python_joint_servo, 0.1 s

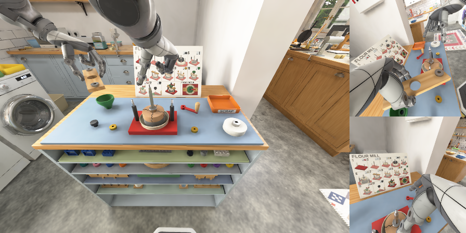R joints 141 38 -94 98 -84 85 -41, 519 74 247, 34 32 -89, 71 -70 2, 71, tips 9 -8 134, 16 111 135, 7 47 80, -11 43 71. L joints 116 87 -93 93 144 -73 -20, 576 326 222, -21 -16 -97, -59 81 -1, 43, tips 14 -20 134, 26 -79 135, 6 -79 135, -11 -47 60. Torso joints 552. Camera 140 4 381, 77 1 -63, 2 -100 0
right.servo_j([2.452, 0.666, -1.644, 1.718, -1.468, 1.480, -0.716])
right.gripper.move(0.071)
right.move_thumb(0.009, -0.008, 0.134)
right.move_index(0.016, 0.111, 0.135)
right.move_middle(0.007, 0.047, 0.080)
right.move_ring(-0.011, 0.043, 0.071)
left.servo_j([2.030, 1.511, -1.631, 1.625, 2.511, -1.272, -0.357])
left.gripper.move(0.043)
left.move_thumb(0.014, -0.020, 0.134)
left.move_index(0.026, -0.079, 0.135)
left.move_middle(0.006, -0.079, 0.135)
left.move_ring(-0.011, -0.047, 0.060)
torso.move(0.552)

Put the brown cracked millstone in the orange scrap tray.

right.servo_j([2.455, 0.582, -1.667, 1.672, -1.469, 1.502, -0.568])
right.move_thumb(0.009, -0.008, 0.133)
right.move_index(0.016, 0.110, 0.135)
right.move_middle(0.007, 0.047, 0.079)
left.servo_j([2.029, 1.512, -1.630, 1.620, 2.512, -1.277, -0.361])
left.gripper.move(0.028)
left.move_thumb(0.015, -0.037, 0.130)
left.move_index(0.025, -0.070, 0.134)
left.move_middle(0.007, -0.071, 0.133)
